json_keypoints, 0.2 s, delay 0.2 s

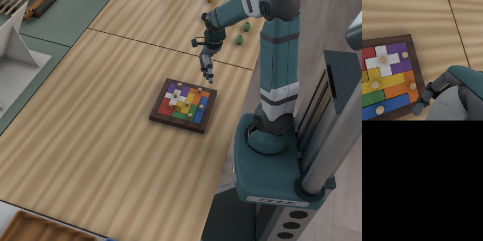R 257 -280 136, -22 56 -80, 30 -75 -60, 21, tips 21 5 125, 20 41 116, 5 40 64. Base. Camera 297 764 1151, 3 -63 -78, -99 -10 4
{"arm": {"points": [283.6, -346.7, 232.3, 251.3, -264.7, 148.4, 263.4, -295.3, 123.8], "thumb": [21.2, 4.5, 124.6], "index": [20.2, 41.4, 115.9], "middle": [5.4, 39.9, 64.1]}, "base": [0.0, 0.0, 0.000]}

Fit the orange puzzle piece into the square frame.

{"arm": {"points": [283.5, -346.9, 235.9, 248.2, -257.3, 158.2, 265.8, -301.8, 122.0], "thumb": [15.2, 1.5, 124.6], "index": [21.2, 86.4, 125.9], "middle": [4.4, 64.9, 117.1]}, "base": [0.1, 0.0, 0.000]}
